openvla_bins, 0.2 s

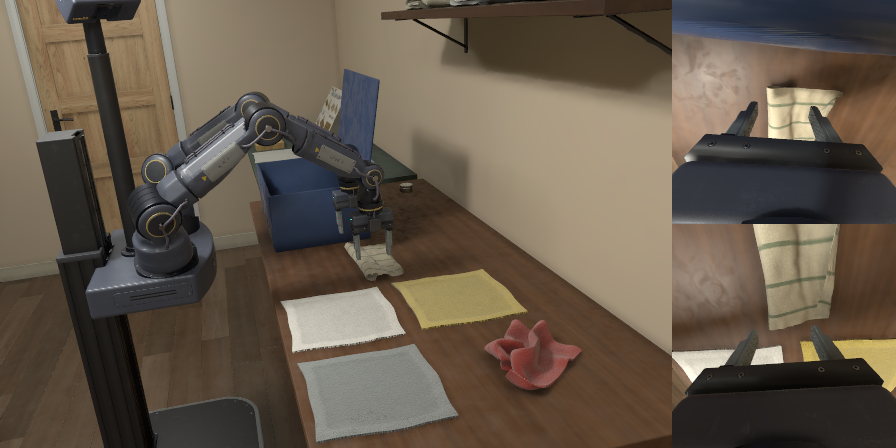R 104 79 1651, 8 94 33, 98 -14 17, 76. L 56 9 1858, 9 94 33, 97 -15 17, 73. Base. Camera 711, -8 -94 -33

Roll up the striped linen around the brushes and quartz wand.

123 129 127 128 128 128 176 123 129 128 128 128 128 170 128 128 128
